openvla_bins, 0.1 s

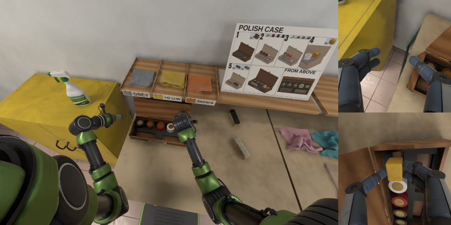R 79 87 862, 3 43 90, -15 89 -42, 26, tips 0 -22 145, 12 22 146, -12 22 147. L -337 25 803, -13 -9 99, 98 -16 12, 56, tips 0 37 145, 12 -36 147, -12 -36 147. Base. Camera 1631, 0 -59 -80

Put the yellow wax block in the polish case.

128 128 128 128 128 128 23 128 128 128 128 128 128 128 128 128 128 128 128 128 128 128 113 128 128 128 128 128 128 128 128 128 128 128 128
